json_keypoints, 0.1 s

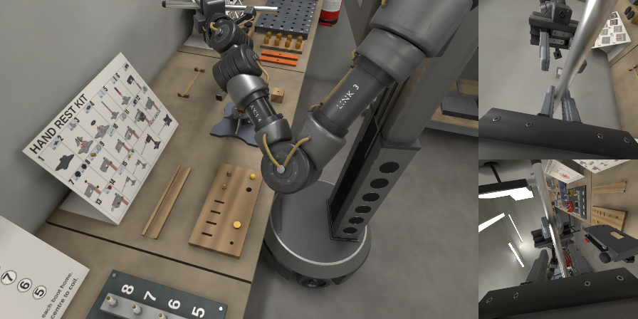R 453 -53 422, 0 98 -21, 0 -21 -98, 40. L 505 -28 416, 50 -86 0, 0 0 -100, 15. Base. Camera 329 781 771, 5 -64 -77, -100 -9 1
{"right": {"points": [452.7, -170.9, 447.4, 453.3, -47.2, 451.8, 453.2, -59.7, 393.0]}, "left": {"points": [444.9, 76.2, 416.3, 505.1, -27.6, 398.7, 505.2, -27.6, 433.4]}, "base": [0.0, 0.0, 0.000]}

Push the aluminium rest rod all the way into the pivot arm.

{"right": {"points": [445.9, -187.7, 446.3, 447.3, -68.4, 430.1, 449.0, -72.7, 410.6]}, "left": {"points": [446.2, 80.0, 418.2, 506.4, -23.9, 408.4, 507.4, -23.2, 428.4]}, "base": [0.2, 0.0, 0.000]}
